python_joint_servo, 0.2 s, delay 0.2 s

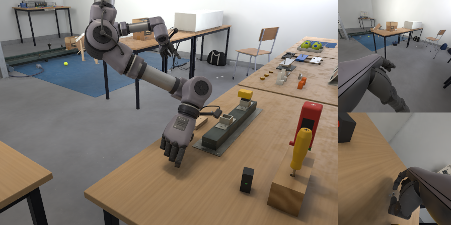R joints -17 34 79 4 -90 117, 184 -610 13, -18 4 -98, -50 -87 5, 8, tips 16 30 108, 22 62 110, 5 44 74, -11 40 66, -27 38 60. L joints -21 5 120 139 78 -58, 361 326 103, 60 12 -79, 25 -97 4, 96, tips 15 12 123, 26 -105 124, 5 -106 125, -16 -106 122, -40 -102 103. Torso joints 588. Base. Camera 39 -1236 475, 17 89 -43, 98 -18 2
right.servo_j([-0.294, 0.593, 1.373, 0.068, -1.576, 2.049])
right.gripper.move(0.008)
right.move_thumb(0.016, 0.030, 0.108)
right.move_index(0.022, 0.062, 0.110)
right.move_middle(0.005, 0.044, 0.074)
right.move_ring(-0.011, 0.040, 0.066)
right.move_little(-0.027, 0.038, 0.060)
left.servo_j([-0.373, 0.087, 2.092, 2.432, 1.362, -1.012])
left.gripper.move(0.096)
left.move_thumb(0.015, 0.012, 0.123)
left.move_index(0.026, -0.105, 0.124)
left.move_middle(0.005, -0.106, 0.125)
left.move_ring(-0.016, -0.106, 0.122)
left.move_little(-0.040, -0.102, 0.103)
torso.move(0.588)
base.move(0.000, 0.000, 0.000)

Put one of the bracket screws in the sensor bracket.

right.servo_j([-0.289, 0.587, 1.363, 0.061, -1.569, 2.049])
right.gripper.move(0.002)
right.move_thumb(0.016, 0.035, 0.109)
right.move_index(0.022, 0.057, 0.110)
right.move_ring(-0.011, 0.039, 0.066)
